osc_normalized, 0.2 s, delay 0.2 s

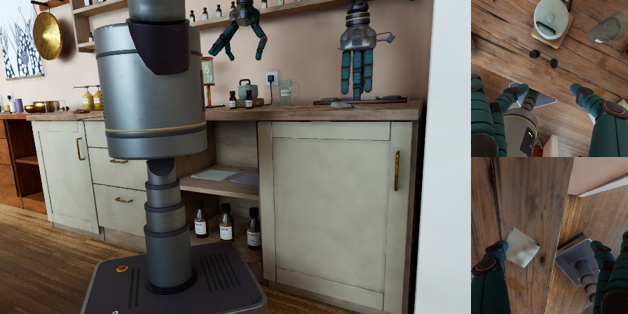R 764 -89 973, 6 3 -100, -60 -79 -6, 202, tips 0 -119 232, 37 165 206, 0 117 235, -37 164 207. L 469 423 1168, -3 6 -100, 94 -34 -5, 103, tips 0 67 232, 37 -160 210, 0 -65 234, -37 -164 207. Camera -14 -1203 992, 24 95 -20, 97 -25 -5

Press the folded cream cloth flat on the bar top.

[-0.012, -0.030, -0.032, 0.004, -0.001, -0.065, -1.00, 0.000, 0.000, 0.000, 0.000, 0.000, 0.000, 0.000, 0.000, 0.000, 0.000, 0.000, 0.000, 0.236, -0.178, -0.032, 0.005, 0.005, -0.119, -0.03, 0.000, 0.000, 0.000, 0.000, 0.000, 0.000, 0.000, 0.000, 0.000, 0.000, 0.000, 0.000]
